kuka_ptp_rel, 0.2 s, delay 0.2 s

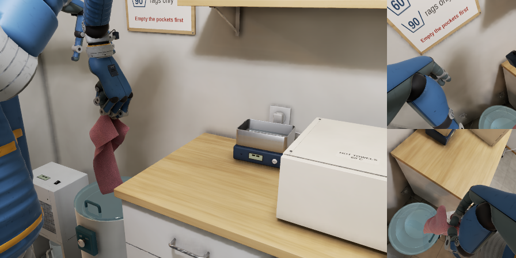R joints 134 -2 38 103 137 48 -28, 572 19 184, 0 52 -85, 0 -85 -52, 0, tips 30 62 176, 33 89 177, 11 72 101, -19 69 90. L joints 141 33 45 108 90 51 -109, 704 193 372, 0 0 -100, -100 0 0, 154, tips 26 17 196, 37 -167 198, 7 -168 200, -22 -169 194. Torso joints 379. Camera -318 -928 600, 79 50 -36, 53 -85 -1

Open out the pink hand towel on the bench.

; hold
